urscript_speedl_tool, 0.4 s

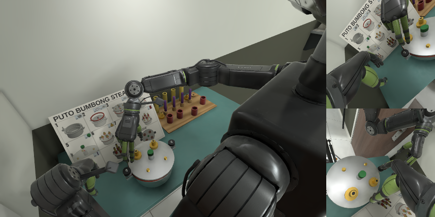R -136 505 405, 0 100 0, -26 0 -97, 96, tips 15 -12 123, 23 101 126, 6 106 125, -10 40 66, -22 40 59. L -246 498 260, 0 100 0, 35 0 -94, 41, tips 15 -19 124, 23 -75 125, 6 -75 125, -10 -40 66, -22 -39 60. Base. Camera 1470, -4 62 78, 100 6 0

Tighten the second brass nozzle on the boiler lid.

speedl(in_tool([-0.001, 0.003, 0.006, 0.00, 0.00, 0.00]), a=5) # right
rq_move(24) # right
set_thumb([0.000, 0.019, 0.000]) # right
set_index([-0.001, -0.016, 0.000]) # right
set_middle([0.000, -0.016, -0.001]) # right
set_ring([0.000, 0.000, 0.000]) # right
set_little([0.000, 0.000, 0.000]) # right
speedl(in_tool([0.000, 0.000, 0.000, 0.00, 0.00, 0.00]), a=5) # left
rq_move(147) # left
set_thumb([0.000, 0.000, 0.000]) # left
set_index([0.000, 0.000, 0.000]) # left
set_middle([0.000, 0.000, 0.000]) # left
set_ring([0.000, 0.000, 0.000]) # left
set_little([0.000, 0.000, 0.000]) # left
set_base([0.000, 0.000, 0.000])
